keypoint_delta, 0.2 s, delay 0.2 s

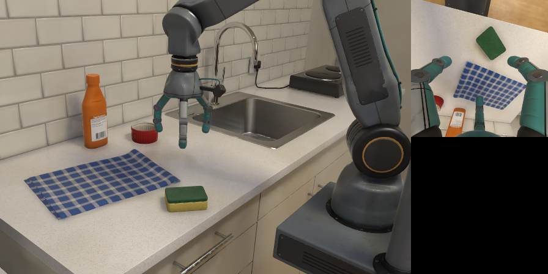R -37 335 899, 1 100 0, -83 1 -55, 113, tips 0 -64 147, 56 32 147, -56 32 147. Camera 1412, 2 36 93, 100 -5 0

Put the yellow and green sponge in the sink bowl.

R513570454495500453506499547t500512501i483491501m517491501
